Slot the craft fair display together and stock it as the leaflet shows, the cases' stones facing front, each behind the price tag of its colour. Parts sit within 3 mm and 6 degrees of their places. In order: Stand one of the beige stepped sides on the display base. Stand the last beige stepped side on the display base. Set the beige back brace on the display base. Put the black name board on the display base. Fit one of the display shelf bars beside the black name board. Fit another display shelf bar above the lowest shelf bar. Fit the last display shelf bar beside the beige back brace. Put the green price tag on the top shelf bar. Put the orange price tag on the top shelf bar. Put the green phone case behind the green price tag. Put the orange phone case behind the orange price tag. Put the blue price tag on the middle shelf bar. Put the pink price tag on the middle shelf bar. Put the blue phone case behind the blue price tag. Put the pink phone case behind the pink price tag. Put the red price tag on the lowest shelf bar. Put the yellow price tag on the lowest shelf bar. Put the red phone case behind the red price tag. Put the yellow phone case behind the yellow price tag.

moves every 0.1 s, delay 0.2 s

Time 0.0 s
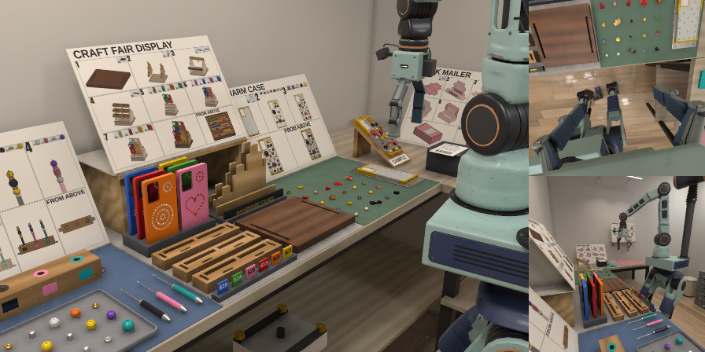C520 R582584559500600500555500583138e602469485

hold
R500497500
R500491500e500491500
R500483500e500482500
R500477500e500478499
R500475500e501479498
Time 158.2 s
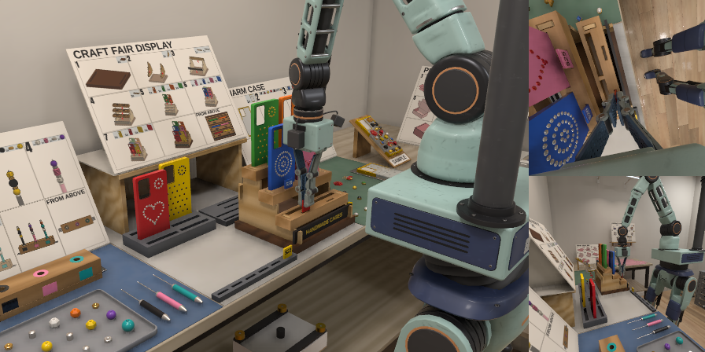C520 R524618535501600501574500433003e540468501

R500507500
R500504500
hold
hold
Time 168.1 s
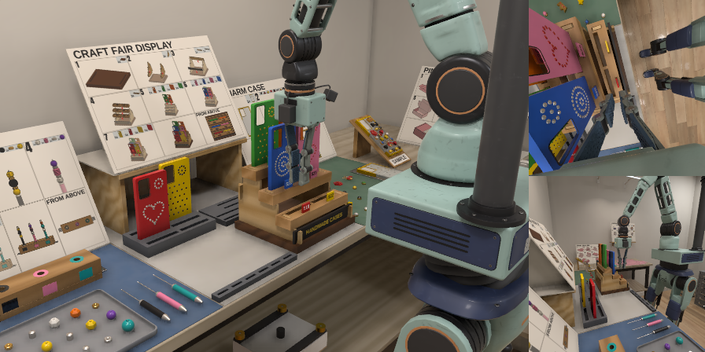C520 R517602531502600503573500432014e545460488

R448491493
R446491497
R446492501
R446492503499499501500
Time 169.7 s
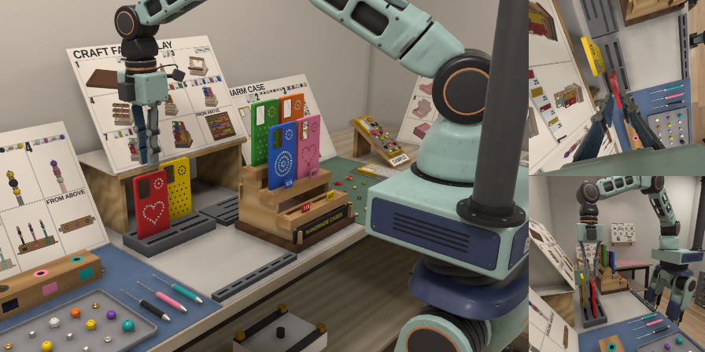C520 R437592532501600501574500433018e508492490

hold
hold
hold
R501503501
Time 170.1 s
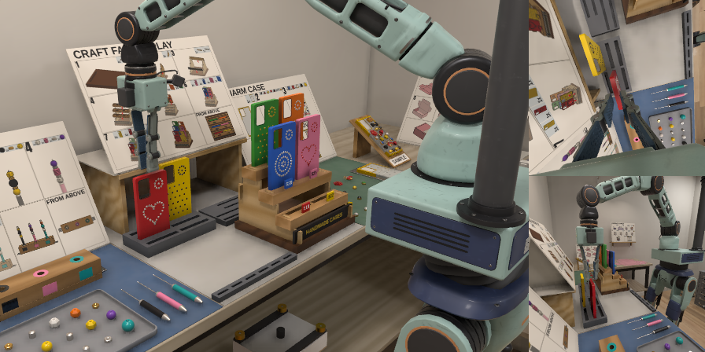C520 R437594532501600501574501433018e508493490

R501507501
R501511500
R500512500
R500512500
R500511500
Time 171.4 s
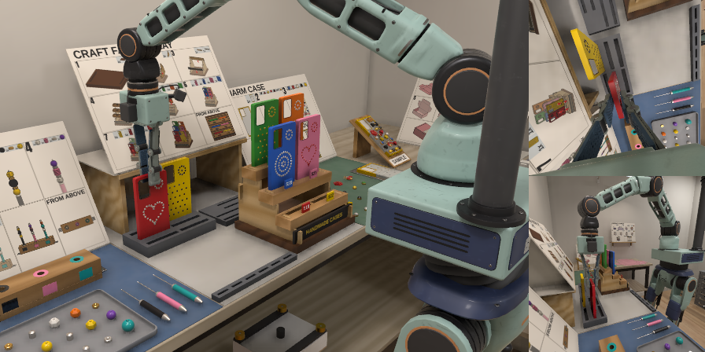C520 R437602532501600501574501433016e506496491

R499498500
R499491500
R500483501
R500475501
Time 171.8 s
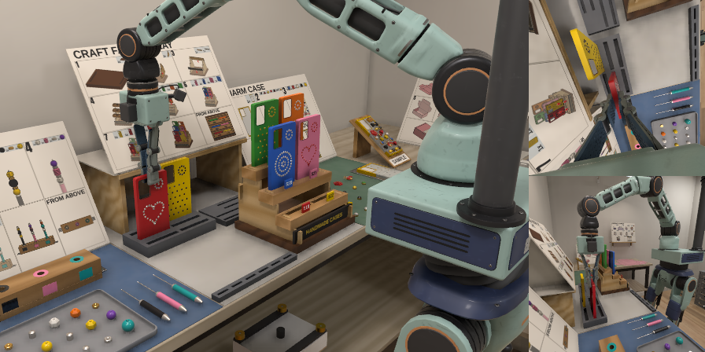C520 R437602532501600501574500433009e506496491

R502471500
R514471498
R527473496
R539475495
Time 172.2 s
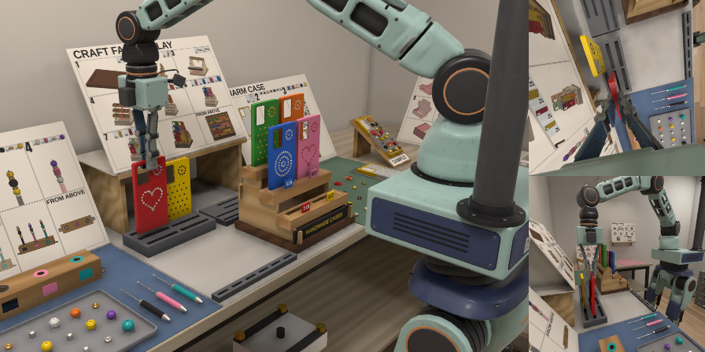C520 R437592532500600501574501433008e508491490

R545478494
R549480493
R551481494
R553483495499500498500
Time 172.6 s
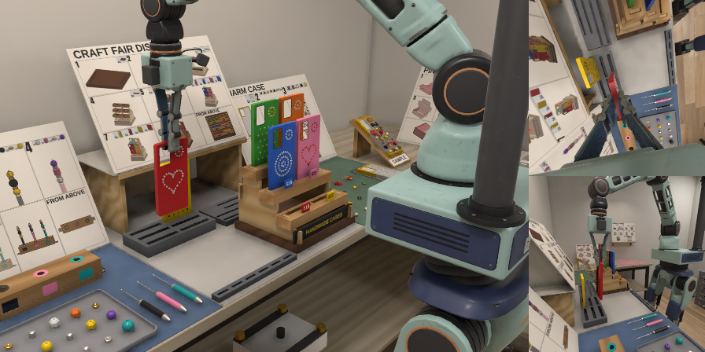C520 R452581530499600502574502433008e521476486

R554484495
R554485496499500498500
R554487498
R554490500499501497500
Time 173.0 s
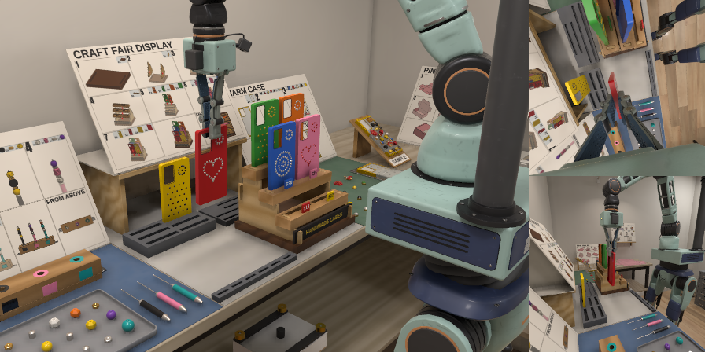C520 R475574527500600501574501433008e538462481

R553493503
R549498508499500498500
R545503512
R537510517499500498500
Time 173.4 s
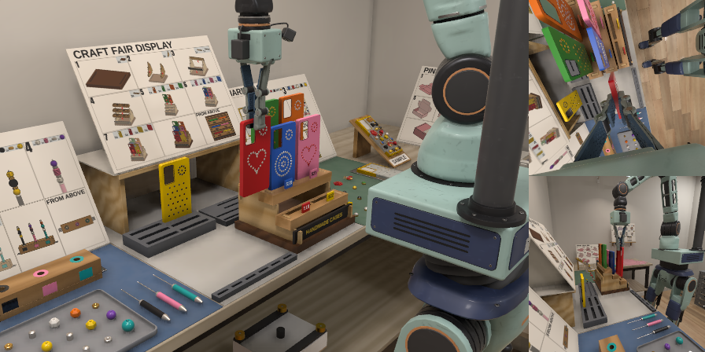C520 R501569527502600500573499432008e558454477

R530516520
R522521521
R517522519
R509517511
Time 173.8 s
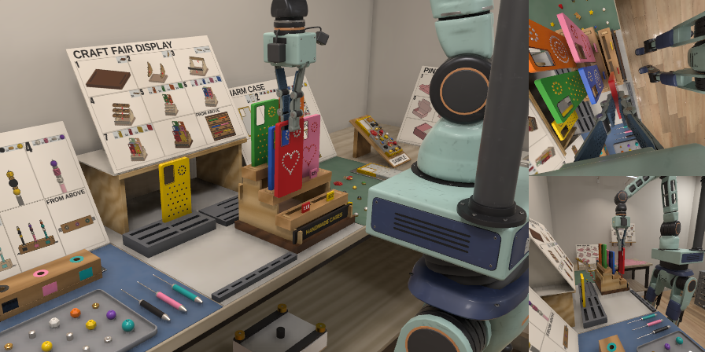C520 R516574535503600498574497432008e558454480

R502511504
R500507500
R500505500500500500500
hold
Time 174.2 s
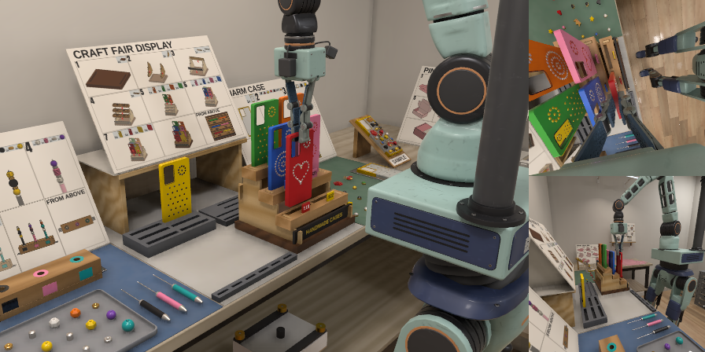C520 R520581539503600499574497432008e556455483

R499501500
hold
hold
hold
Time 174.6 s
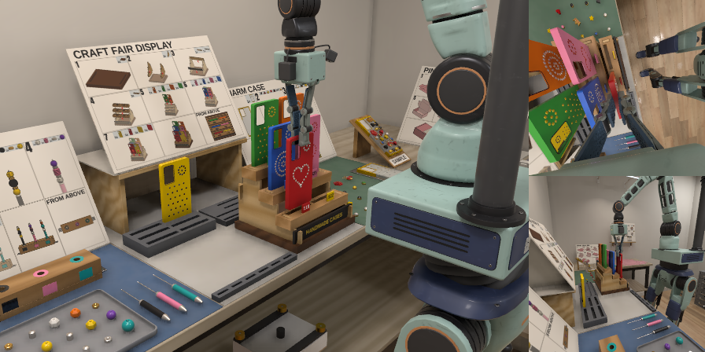C520 R519582539503600499574496432008e555456483

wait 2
R501501500
R501503500
R501505500
R500506500
R500507500
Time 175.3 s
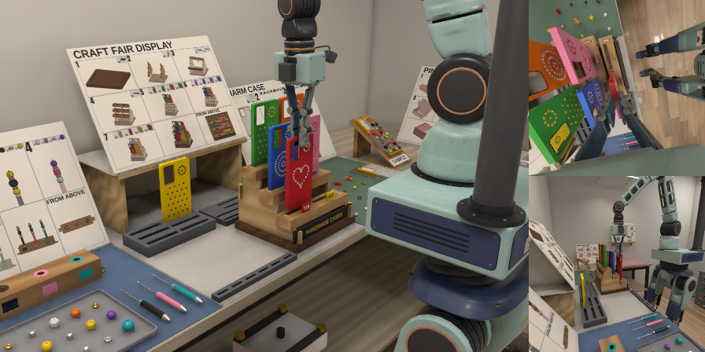C520 R520583539503600499574497432008e554456484

R500508500
R501509500
R502509499
R501508499
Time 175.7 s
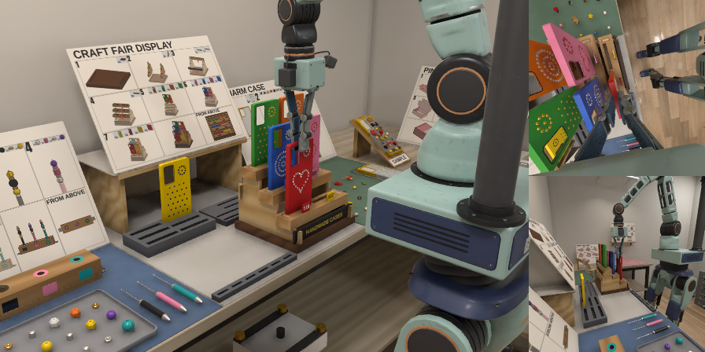C520 R520586539503600499574496432008e553457485

R500507499
R500504500
hold
R500502500500500500500
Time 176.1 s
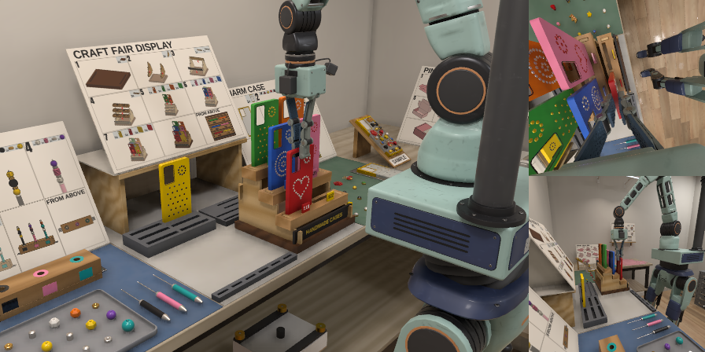C520 R520589539503600499574497432008e551458486

hold
R500502500500500500514
hold
hold
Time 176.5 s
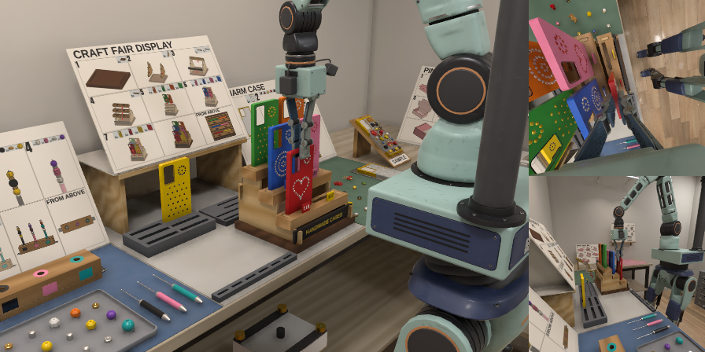C520 R520589539503600499574497432009e551458486

hold
R500497500
R500485500
R498473499
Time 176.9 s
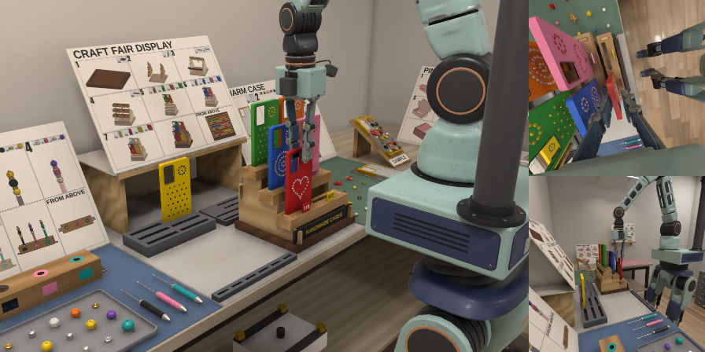C520 R520590539503600498574497432023e551458486

R492472491
R485477483
R477483480
R471487481
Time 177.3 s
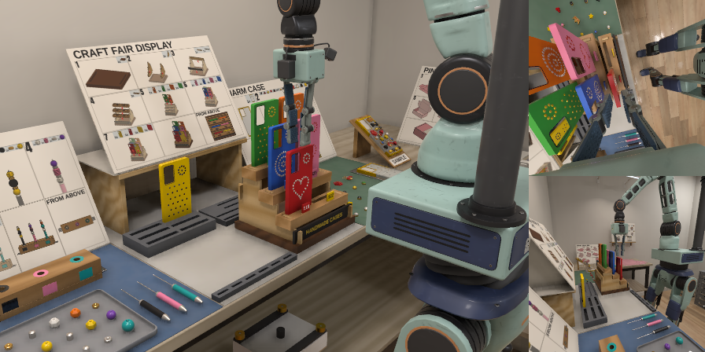C520 R517579535503600499574497432023e557455481

R466494487
R462499494
R458503503500500501500
R455506510500500501495
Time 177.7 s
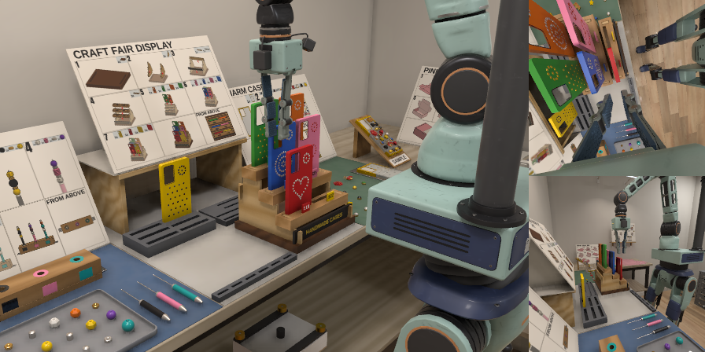C520 R505575529503600499574497432023e555455479

R454510516501500501500
R453512520
R453512522
R453513523501500502500
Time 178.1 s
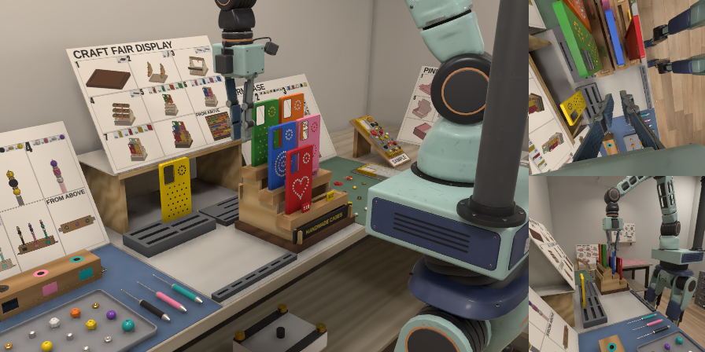C520 R483579536503600500574497432017e537464485

R453514524
R456514524
R458514524501500502500
R461514522
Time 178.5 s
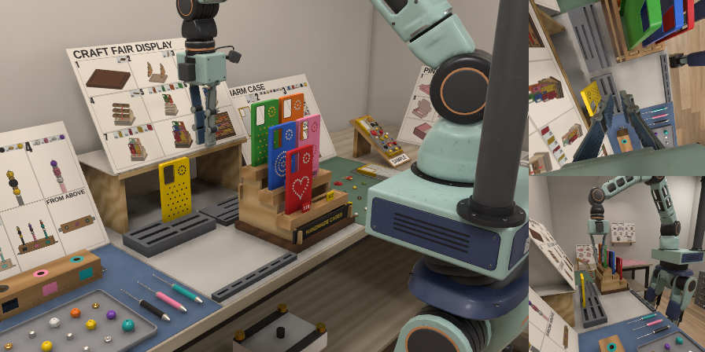C520 R465584544503600500574498432017e525474491

R467513519
R474513515
R485512509
R495511503
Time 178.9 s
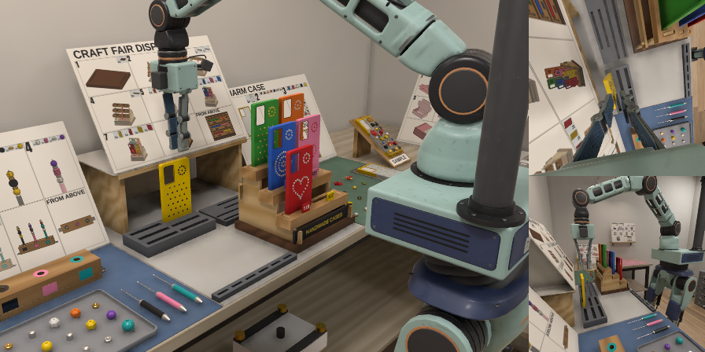C520 R449590553502600501574499432017e513490499

R500507501
R500505500
hold
hold
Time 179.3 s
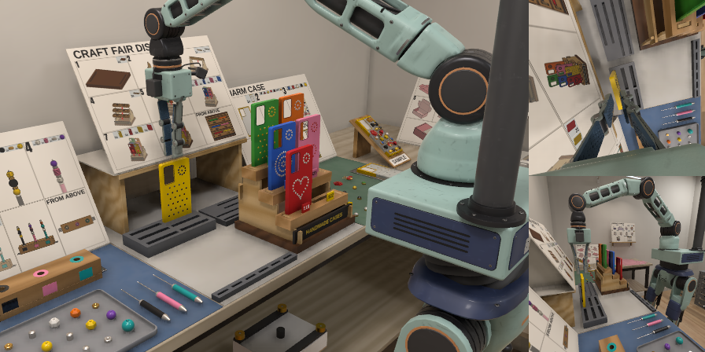C520 R447594554501600501574500433017e511495501

hold
R500502500501500500500
R500505500
R500508499
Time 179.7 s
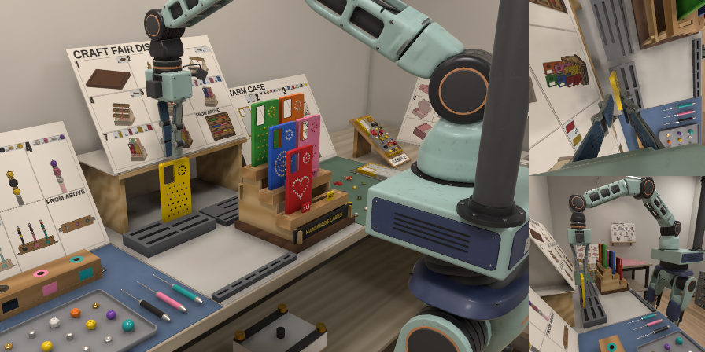C520 R447594554501600501574500433017e511495501

R500511500
R500512500
R500511500
R500508500
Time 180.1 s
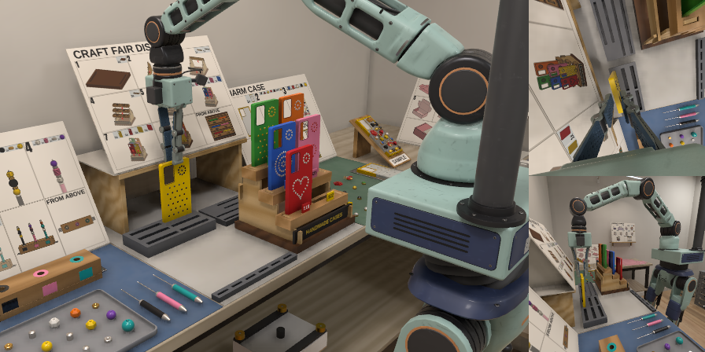C520 R447599554501600502574500433017e510497501

R500505500
hold
hold
R500500500500500501482
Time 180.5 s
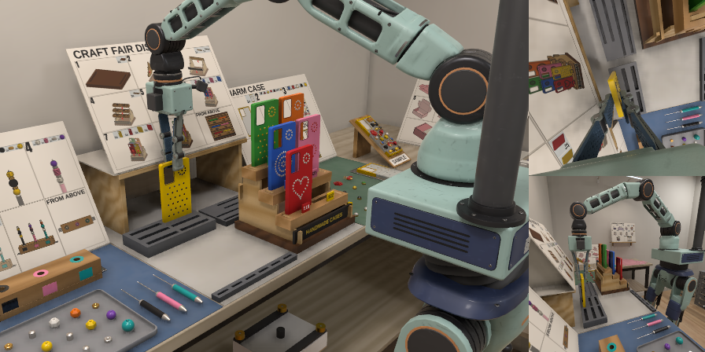C520 R447601554501600502574501433017e509498502

hold
R500500500500500500500
hold
hold
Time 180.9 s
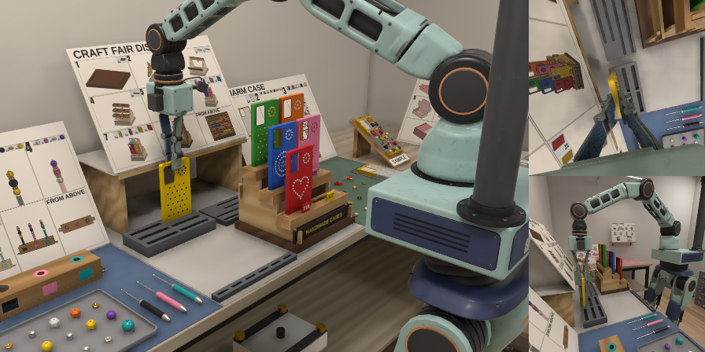C520 R447601554501600502574501433009e509497502

hold
R500498501
R500491501
R500483501
R500475500
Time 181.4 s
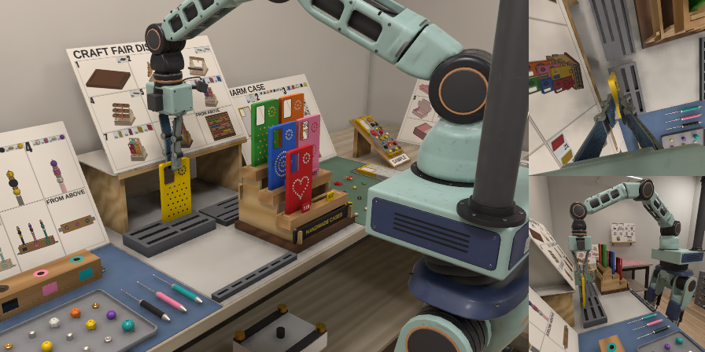C520 R447601554501600502574500433009e509498502

R501471499
R509475492
R518480484
R526484477
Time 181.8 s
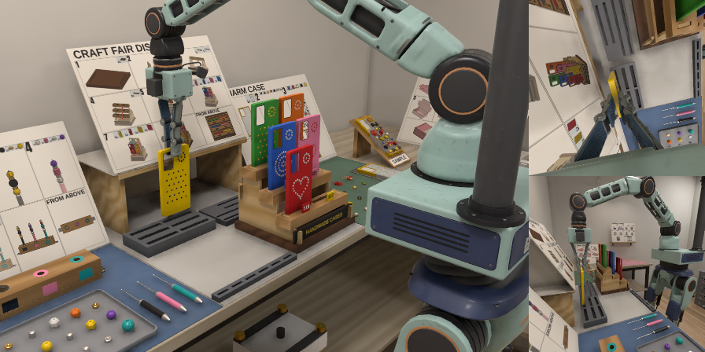C520 R447591554500600502574501433009e512493500

R532487473
R536490471
R538490470
R540491469499500498500
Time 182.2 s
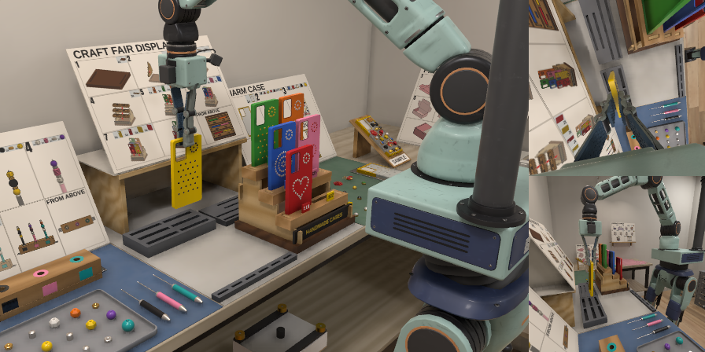C520 R457584545500600502574502432008e520479493

R541492469
R542494470
R543494471
R543494474499500498500
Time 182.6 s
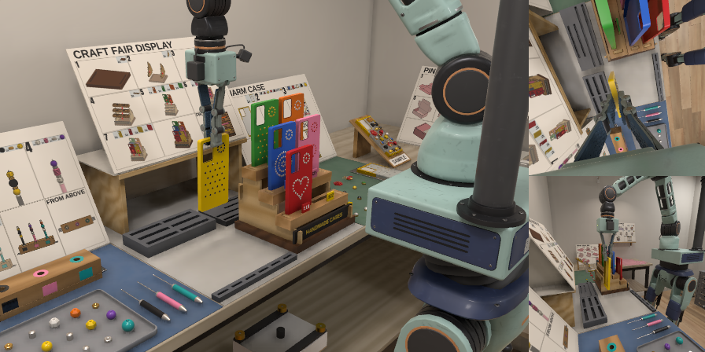C520 R474580532500600502574501432008e533465483

R543494477
R543494482
R544494488
R543494498498500498500
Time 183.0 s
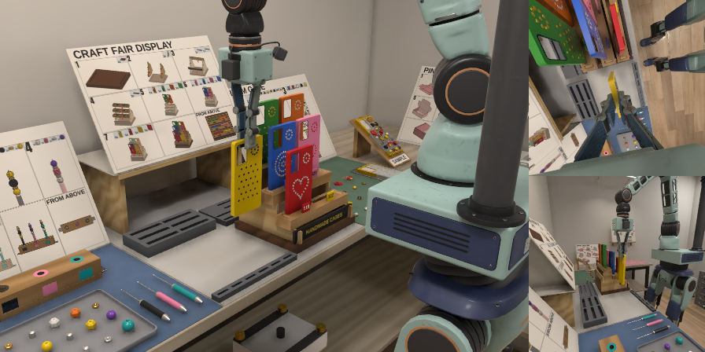C520 R493578520501600502574501432008e550456476

R541494508
R539495519
R538496526
R536496532
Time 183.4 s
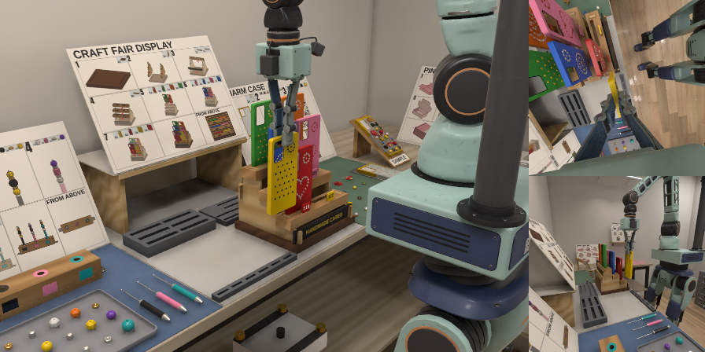C520 R514575519502600500574498433008e566452474

R533496535500500499500
R531496538
R528498539500500499500
R523500538
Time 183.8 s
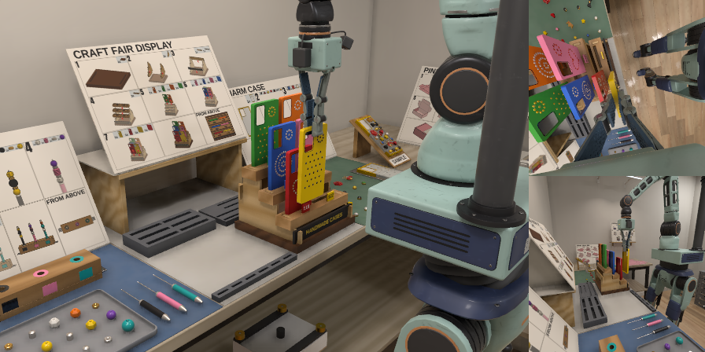C520 R527574531502600499574498433008e569452475

R517502536500500499500
R509504532
R501507526
R493512516
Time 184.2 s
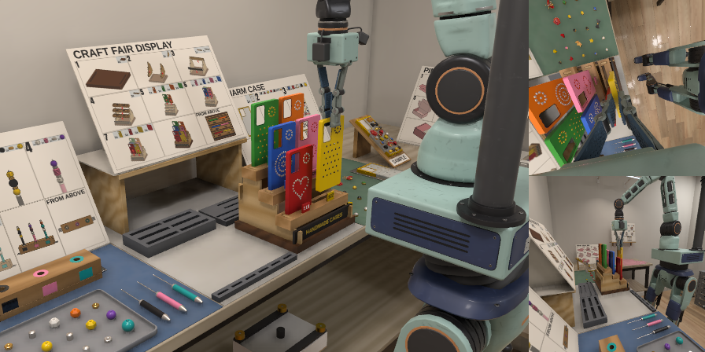C520 R538574549503600498574496433008e561454484

R489515508
R492514503
R497511501500500500500
R500507500
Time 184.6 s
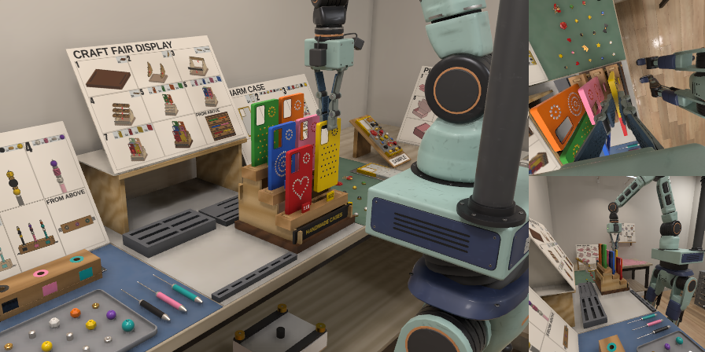C520 R536578555504600498574496433008e556457489

R500504500
R500503499
hold
hold
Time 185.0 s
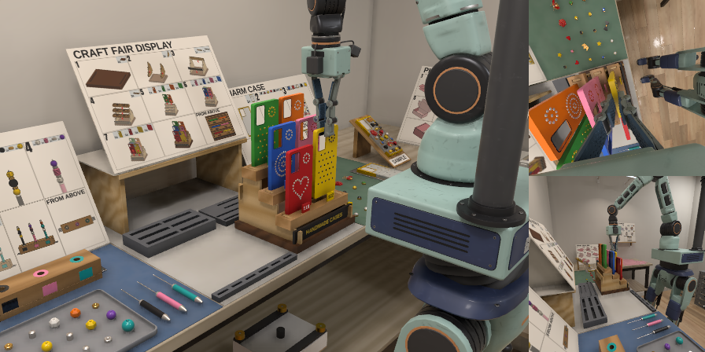C520 R535582556504600498574496433008e554458491

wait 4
R500501501
R500502501
R500503500
R500504500
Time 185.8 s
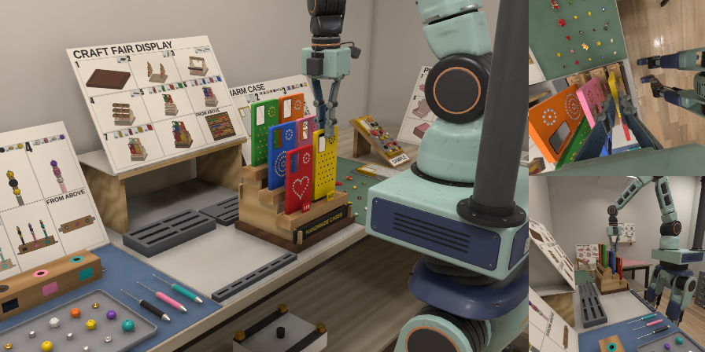C520 R535582556504600498574496433008e553458491

R500506500
R500508500
R500509500501501500500
R501509499
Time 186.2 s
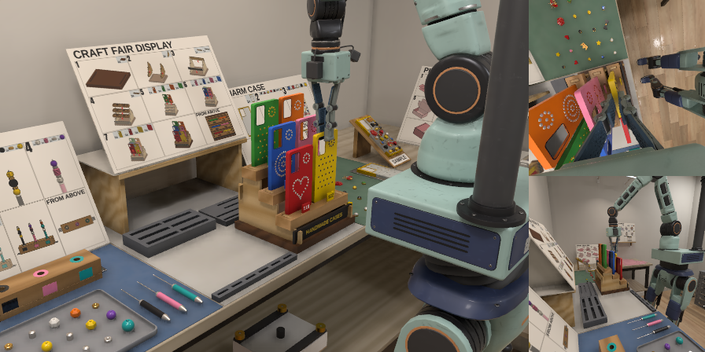C520 R535585556504600498574496433008e552459492

R501509499
R500507500
R500504500
hold
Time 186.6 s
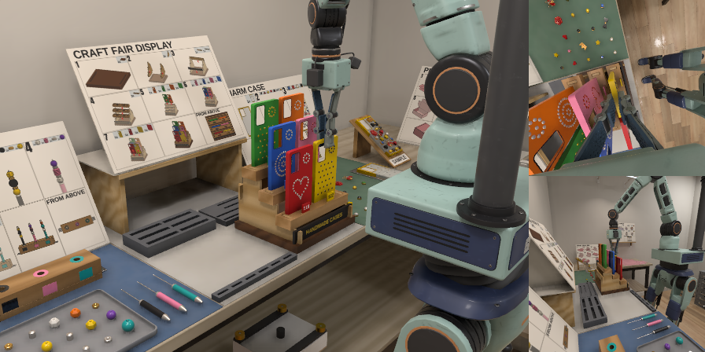C520 R536589556503600499573497432008e551460493

hold
R500501500500500500514
R500501500500500500513
R500501500
hold
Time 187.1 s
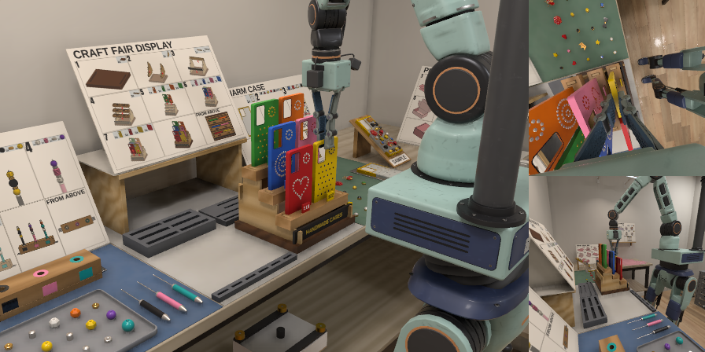C520 R536589555503600498573497432012e551460494

R500494500
R500482500
R500471500
R500464500
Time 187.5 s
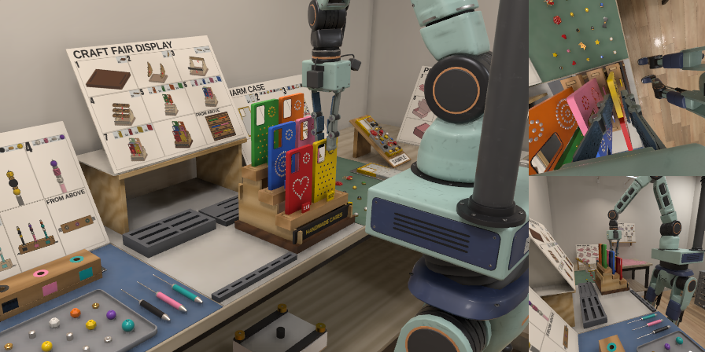C520 R536587556503600499573497432022e552459492

R502460499
R505459495
R509463492499500500528
R511469490
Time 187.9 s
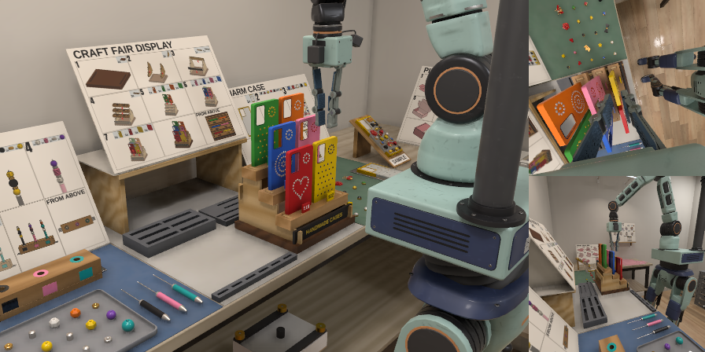C520 R536573555503600499573497432022e558456486

R510478491
R507486493
R504493496
hold
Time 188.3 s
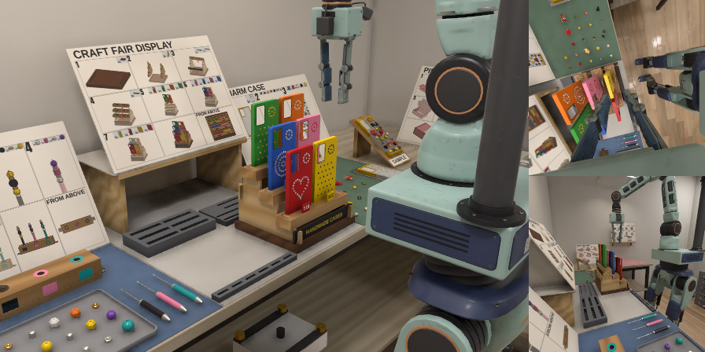C520 R540560551503600498573497432039e568452479

hold
hold
R500500500
hold
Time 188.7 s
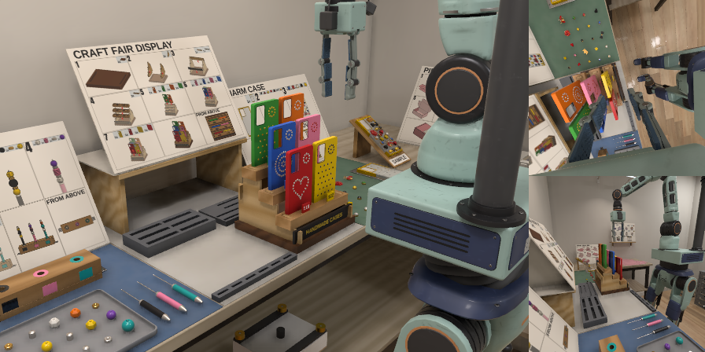C520 R541558550503600498573496432050e570452478

hold
hold
hold
hold
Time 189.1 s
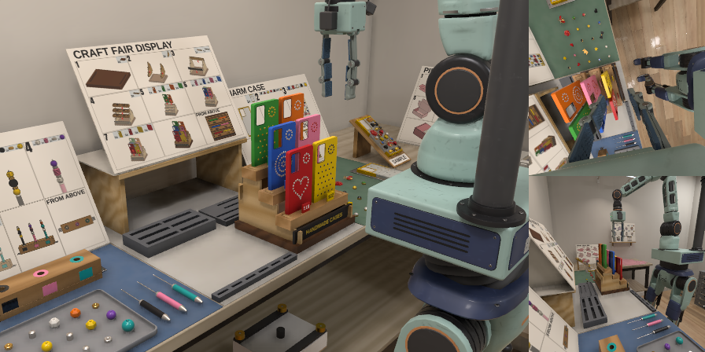C520 R541558550503600498573496432050e570452478

hold
hold
hold
hold
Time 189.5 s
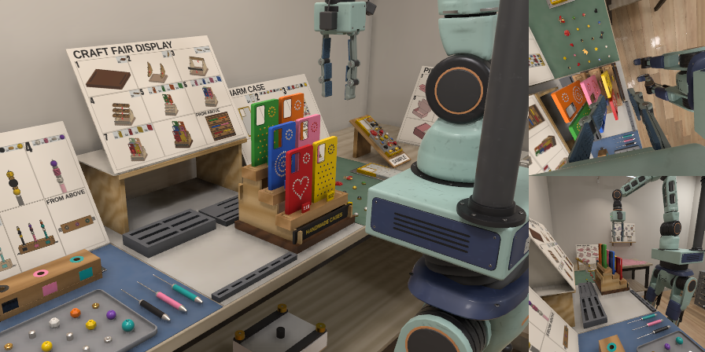C520 R541558550503600498573496432050e570452478

done
